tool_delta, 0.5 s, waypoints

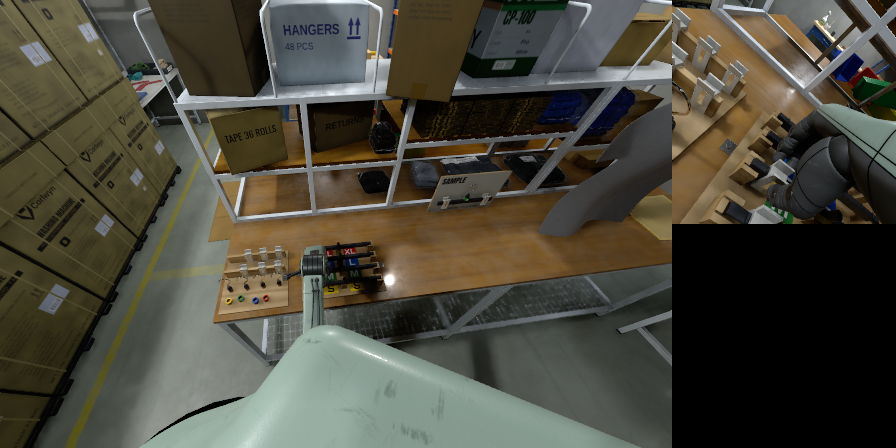R -84 830 483, 8 100 2, -13 -1 99, 26, tips 19 31 148, 31 76 150, 8 76 150, -13 51 68. Base. Head -69 49. Camera 910, 0 75 66, 100 0 0

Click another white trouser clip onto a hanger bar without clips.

R556513437500500500508t501498500i500506500m500506500r500497512 B500500500
